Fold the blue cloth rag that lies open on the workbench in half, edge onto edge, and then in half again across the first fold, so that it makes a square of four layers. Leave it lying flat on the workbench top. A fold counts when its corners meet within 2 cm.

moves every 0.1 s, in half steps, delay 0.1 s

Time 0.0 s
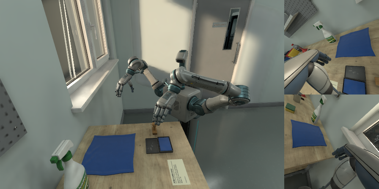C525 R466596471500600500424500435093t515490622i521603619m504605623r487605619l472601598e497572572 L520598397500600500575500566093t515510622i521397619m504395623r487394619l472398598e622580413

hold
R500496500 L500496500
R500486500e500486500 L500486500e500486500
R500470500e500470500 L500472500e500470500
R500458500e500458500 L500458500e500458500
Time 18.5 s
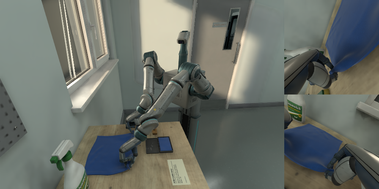C525 R478637418501597474400500497000t517532623i520549618m506536587r492531578l482532570e513543503 L477636360502587450600500503000t519459621i521442621m507464587r492469578l482468570e559549426

R514426501e501476531 L512426500
R513428499e505478529 L511428499
R512438500e504482523 L511438499
R509448500e504486519 L509446500
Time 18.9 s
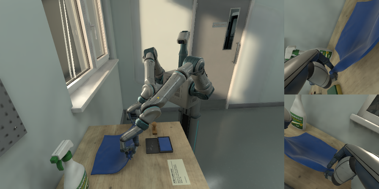C525 R481622419501597474400500497000t517532623i520549618m506536587r492531578l482532570e513538510 L480621361502587450600500503000t519459621i521442621m507464587r492469578l482468570e564542430

R506460499e502490512 L506458499
R503478501e502496508 L502476499
Re499500503 L500494500
hold
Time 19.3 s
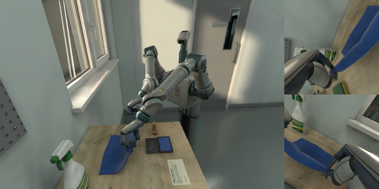C525 R482614419501597474400500497000t517532623i520549618m506536587r492531578l482532570e514536513 L481614361502587450600500503000t519459621i521442621m507464587r492469578l482468570e567539432

hold
hold
hold
hold
hold
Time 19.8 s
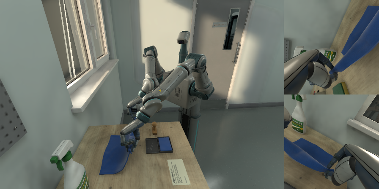C525 R482614419501597474400500497000t517532623i520549618m506536587r492531578l482532570e514536513 L481614361502587450600499503000t519459621i521442621m507464587r492469578l482468570e567539432

R497502499 L497502499
R486508496500502500500 L489508497
R474516494 L479516496
R459524493500502500500 L469524494
R452530492 L461530492500502500500
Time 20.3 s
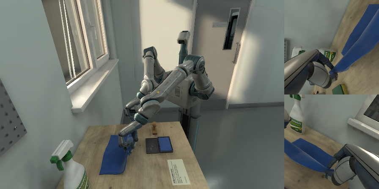C525 R478617418501597474400500498000t517532623i520549618m506536587r492531578l482532570e513537512 L478616360502587450600499503000t519459621i521442621m507464587r492469578l482468570e565541431

R447534491498502501500 L458536491
R443542488e468532479 L457544489501502502500
R443548488500502500500 L459550488501502502500
R448552490500502500500 L462552489
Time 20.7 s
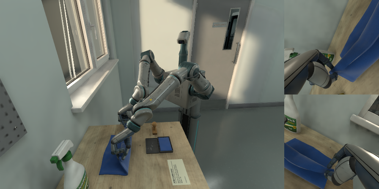C525 R466625416500597474400500499000t517532623i520549618m506536587r492531578l482532570e507542508 L469624358501587451600499502000t519459621i521442621m507464587r492469578l482468570e558549428

R456548490 L467548491498502501500
R466540492498502501500 L476542493
R474532494 L481532495
R480526497 L486526496501502502500
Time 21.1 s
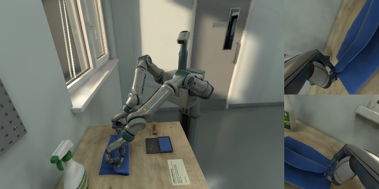C525 R457635414500597474400500500000t517532623i520549618m506536587r492531578l482532570e502550503 L463635356501587450600499501000t519459621i521442621m507464587r492469578l482468570e552559425

R487514498 L492516498
hold
R500500500
hold
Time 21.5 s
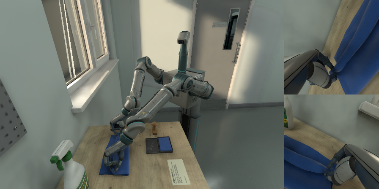C525 R455638413500597474400500501000t517532623i520549618m506536587r492531578l482532570e501552502 L461637355500587451600500500000t519459621i521442621m507464587r492469578l482468570e550563423

hold
R493504499 L490504499
R488508500 L481508499497500499500
R487510501e487510501 L479510500
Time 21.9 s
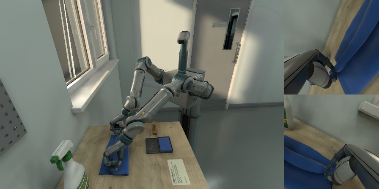C525 R454638413500597474400500501000t517532623i520549618m506536587r492531578l482532570e501553502 L460638355500587450600500500000t519459621i521442621m507464587r492469578l482468570e550563423

R487510501 L482510501
L488506502
L497502502
hold
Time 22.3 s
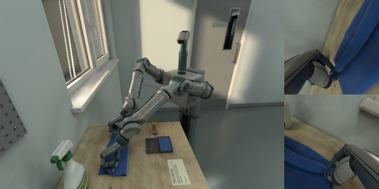C525 R452640413500596474400500501000t517532623i520549618m506536587r492531578l482532570e499554502 L457639356500586450600499500000t519459621i521442621m507464587r492469578l482468570e547567424

hold
R500502500
Lt499508501i500500501
Lt498518501i500487502
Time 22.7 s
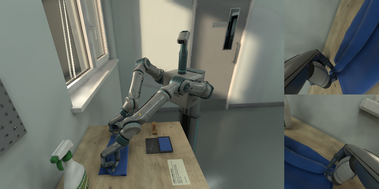C525 R452640413500596474400500501000t517532623i520549618m506536587r492531578l482532570e499554501 L457639356500586450600500500000t519460621i521442621m507464587r492469578l482468570e547567424

Li500489502
Lt498511500i499492501
Li500492500
Li500494500
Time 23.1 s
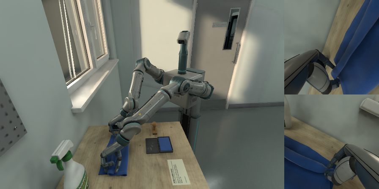C525 R452640413500596474400500501000t517532623i520549618m506536587r492531578l482532570e499554501 L457639356500586450600500500014t516476622i521431623m507464587r492469578l482468570e547567424

Li501497500
hold
hold
hold
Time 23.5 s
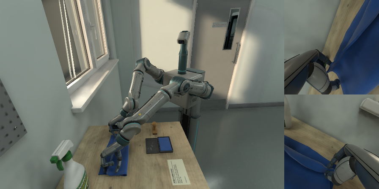C525 R452640413500596474400500501000t517532623i520549618m506536587r492531578l482532570e499554501 L457639356500586450600500500017t516477622i522427623m507464587r492469578l482468570e547567424

hold
hold
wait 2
Rt499491499i501515504
Ri500513503
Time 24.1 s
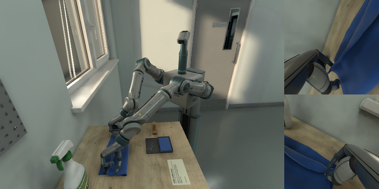C525 R452640413500596474400500501000t517532623i520549618m506536587r492531578l482532570e499554501 L457639356500586450600500500017t516477622i522427623m507464587r492469578l482468570e547567424

Ri500513503
Ri500513502
hold
hold
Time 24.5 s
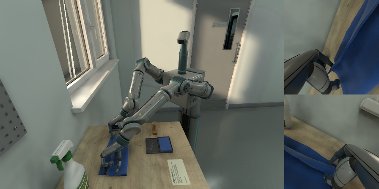C525 R452640413500596474400500501012t515523622i521565622m506536587r492531578l482532570e499554501 L457639356500586450600500500017t516477622i522427623m507464587r492469578l482468570e547567424

Ri500503500
hold
hold
hold
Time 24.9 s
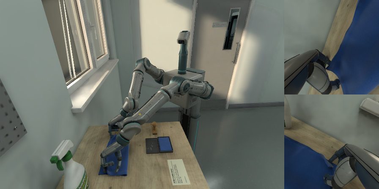C525 R452640413500596474400500501017t515522622i521572623m506536587r492531578l482532570e499554501 L457639356500586450600500500017t516477622i522427623m507464587r492469578l482468570e547567424

hold
hold
R487498501 L487500501
R472498499502500499500 L472500499
R463500500 L463502500500502500500
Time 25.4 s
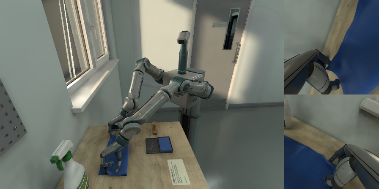C525 R452640413500597474400500501017t515522622i521573623m506536587r492531578l482532570e499555502 L456639356500586450600500500017t516477622i522427623m507464587r492469578l482468570e546568424

R461500499 L461502499
R461498499 L461500499
R463494500 L463496500501500502500
R475484500 L475484500
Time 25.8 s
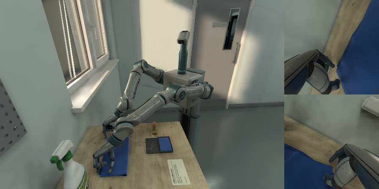C525 R443640413500597475400500501017t515522622i521573623m506536587r492531578l482532570e495558502 L447639355500586450600500499017t516477622i522427623m507464587r492469578l482468570e542580424

R488470500 L487470501
R500460500 L498458501
R507454501e501484513 L507456501
R512454500e502482515 L512454500
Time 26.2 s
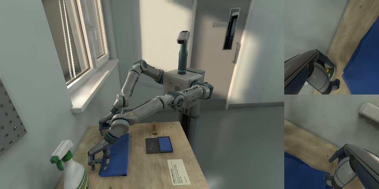C525 R440634413500597474400500501017t515522622i521573623m506536587r492531578l482532570e494558503 L444634356499587450600500499017t516477622i522427623m507464587r492469578l482468570e541588424

R514458501 L514456501
R513462499 L513460499
R513468499 L512468498
R506480499 L508482498
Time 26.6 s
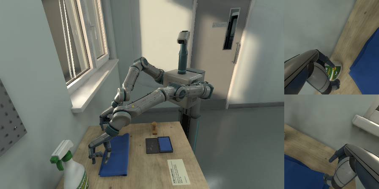C525 R442625414500597474400500501017t515522622i521573623m506536587r492531578l482532570e495554506 L447624356499586450600501499017t516477622i522427623m507464587r492469578l482468570e543576425

L503494501
hold
R500502500
R501500502500498500500t499497500i495503500 L500500500500502500500t499504500i494497500
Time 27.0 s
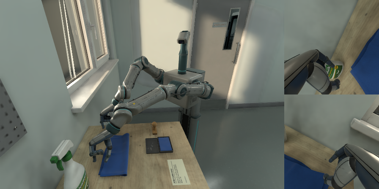C525 R443622413500597475400500501017t515522622i521573623m506536587r492531578l482532570e496553506 L448622356499587450600500499017t516477622i522427623m507464587r492469578l482468570e543573425

R499500503502490503500 L507498508500508500500
R498500505506484506500t500497500i496503500 L512500518500516500500t499503500
R499498507508478507500i498501500 L516500525500524500500i498500499
R498498508509474509500 L518500529500528500500
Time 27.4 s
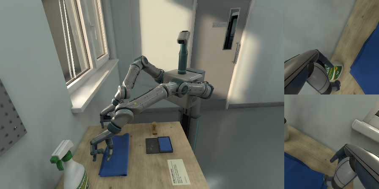C525 R443623414500597476400498494021t515520622i516576623m506536587r492531578l482532570e495552507 L449622357496587450600500493022t515481622i516424623m507464587r492469578l482468570e546569424

R497500506508470509500 L520498532500530500500
R498500508510468510500e481498524 L521500534502530499500
R496498509510468510500 L521500534502532499500
R496500509510468510500 L521500534502532499500
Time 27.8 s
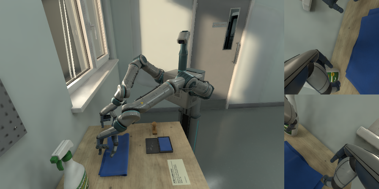C525 R442622416497599483404492472022t515519622i515576623m506536587r492531578l482532570e493551512 L453622364486586452596500471022t515481622i515425623m507464587r492469578l482468570e554560420

R498500508510468510500 L521500534502534499500
R498500505510468510500 L521500534500534500500
R498502505510468510500 L520502535500532500500
R498504505508470509500 L519504538502532499500
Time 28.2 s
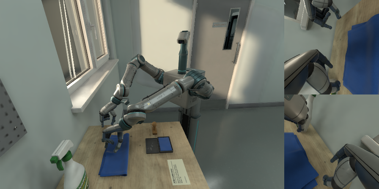C525 R442622418492599490415488449022t515519622i515576623m506536587r492531578l482532570e489551516 L457622372474586457585500448022t515481622i515425623m507464587r492469578l482468570e563558414

R500504504508470509500e478512522 L518504540502532499500e521502484
R501506502510468510500 L518504540502532499500
R501506502510468510500 L516506541502534499500
R502504499510468510500 L516508541502532499500
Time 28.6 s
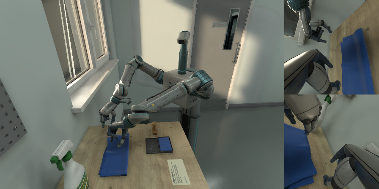C525 R441623419486599495431487429022t515519622i515576623m506536587r492531578l482532570e485553521 L460622381464586464571500429022t515481622i515425623m507464587r492469578l482468570e568558411

R503508498510468510500 L516508541502532499500
R503508498510468510500 L514510545500534500500
R504508495510468510500 L512510546500532500500
R504510495509468509500 L513510548502532499500
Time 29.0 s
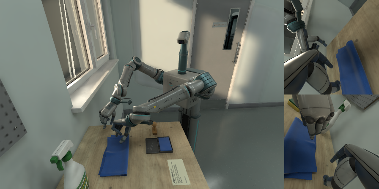C525 R442624419479598498451488414022t515519622i515576623m506536587r492531578l482532570e482556523 L463624391457586474551500414022t515481622i515425623m507464587r492469578l482468570e571560408

R504510495509468509500 L513510548502532499500
R506510494510468510500 L513512548502532499500
R506510494510468510500 L511512549502532499500
R506512494510470510500e483528503 L510510547500532500500
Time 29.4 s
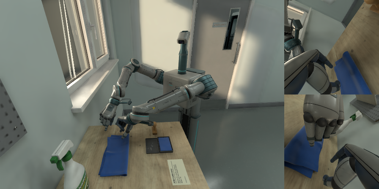C525 R443626418472596500474492404022t515519622i515576623m506536587r492531578l482532570e479560524 L466626402452587486529500404022t515481622i515425623m507464587r492469578l482468570e572562406

R504510495508474509500 L508510539500526500500
R503508496506478506500 L507508533502522499500
R504506495506482506500 L507506528502518499500
R503506496505486504500 L506504522500514500500
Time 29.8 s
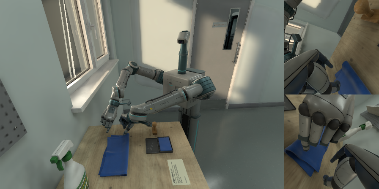C525 R443628417466594500494497400022t515519622i515576623m506536587r492531578l482532570e476565524 L468628411450587496508500400022t515481622i515425623m507464587r492469578l482468570e570564406

L502504512500510500500
R500500500500498500500
L500500500
hold
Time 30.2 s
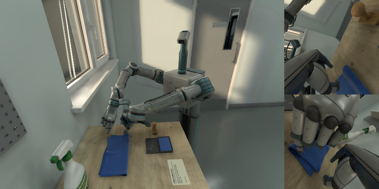C525 R443629416464593499501500400022t515519622i515576623m506536587r492531578l482532570e475567524 L468629415450587500501500400022t515481622i515425623m507464587r492469578l482468570e569565406

R503502501 L502500499
R506514503501498497500 L502512499499498503500
R511528508501496493500 L503526501499496503500
R514538508501496490500 L504536503500496504500
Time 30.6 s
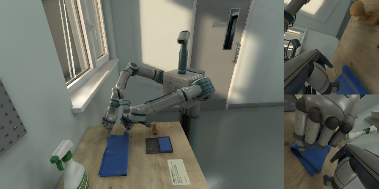C525 R445631417466594499502500400022t515519622i515576623m506536587r492531578l482532570e475567524 L469631414449586499502500400022t515481622i515425623m507464587r492469578l482468570e570565406

R513538507502498492500 L503538501500496504500
R510538506502498495500 L502536499
R506534503 L502532499
R501528502 L501528502
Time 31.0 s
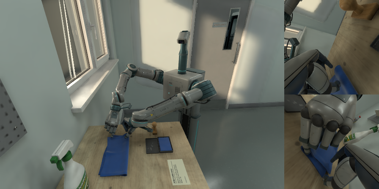C525 R447640418471596499504501400022t515519622i515576623m506536587r492531578l482532570e473570525 L469638415447585498504500400022t515481622i515425623m507464587r492469578l482468570e571567404

R500522500e496514497 L500524500
R500514500 L500514500
hold
hold
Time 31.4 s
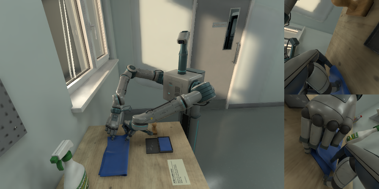C525 R447643418471596499504500400022t515519622i515576623m506536587r492531578l482532570e473572525 L469643415447585498504500400022t515481622i515425623m507464587r492469578l482468570e570570403

R500500500
R500504500
R499506498 L497504499
R497506499
R498506501 L497504499
